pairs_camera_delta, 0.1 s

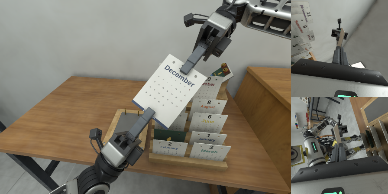R 98 -67 328, -62 78 -5, 16 19 97, 1. L 10 40 321, 62 -78 5, -16 -19 -97, 1. Base. Head -21 37. Camera 475, 0 -80 -60

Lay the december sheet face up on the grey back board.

R: grip=+17 | L: position x=+0 y=+0 z=+0 rotation rx=-0.1 ry=-0.1 rz=+0.0 grip=-1 | base forward=+0 left=+0 turn_left=+0.0 | head pan=+0.1 tilt=+0.0
